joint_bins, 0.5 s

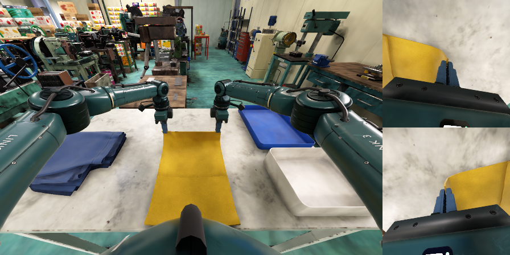R joints 92 13 -107 49 105 -83 -56, 595 -133 88, -8 0 -100, -100 0 8, 3. L joints 92 14 -107 51 105 -83 -55, 591 128 88, -8 0 -100, 100 0 -8, 4. Torso joints 366. Base. Head 0 40. Camera 114 0 504, 77 0 -64, 0 -100 0

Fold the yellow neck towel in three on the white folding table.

144 153 132 184 127 124 158 12 146 151 130 183 128 125 158 14 128 128 128 128 128 128
